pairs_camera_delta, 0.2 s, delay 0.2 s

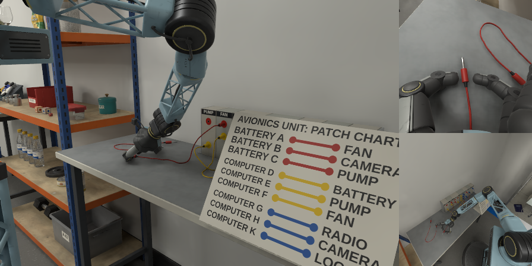R -274 92 1313, -57 51 65, 55 -36 76, 26, tips 0 -25 157, 30 124 157, 0 24 160, -30 125 157. Base. Camera 412, -1 -97 -24

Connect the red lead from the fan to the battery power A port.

position x=+3 y=+1 z=-1 rotation rx=+1.0 ry=+0.1 rz=-0.4 grip=-9 thumb thumb_x=+0 thumb_y=+4 thumb_z=+1 index index_x=+0 index_y=+0 index_z=+1 middle middle_x=+0 middle_y=-6 middle_z=+0 ring ring_x=+0 ring_y=+0 ring_z=+1
